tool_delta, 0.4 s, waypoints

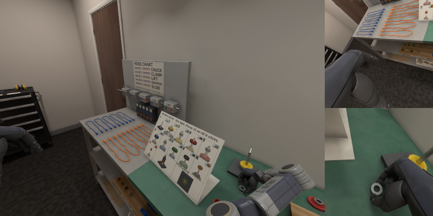R 381 580 443, -26 97 -2, -6 0 100, 12, tips 15 28 124, 15 66 125, 7 44 68, -10 40 61, -21 40 55. L -376 263 269, 0 100 0, 9 0 -100, 96, tips 15 12 123, 21 -106 124, 4 -106 125, -13 -107 122, -28 -104 102. Base. Camera 595, 0 37 93, 100 0 0

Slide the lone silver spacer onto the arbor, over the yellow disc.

R504500487500500500488t500506499i501494499m500501497r500500498l500501498 L500500500500500500500 B500500500
